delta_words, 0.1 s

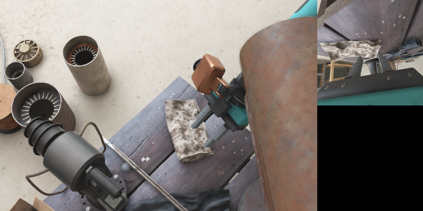R 27 904 358, -61 69 -38, 53 0 -85, 45. Camera 1555, -8 90 43, 100 9 0

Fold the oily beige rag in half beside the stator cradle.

R right 2 up 6 away 7 ccw 4
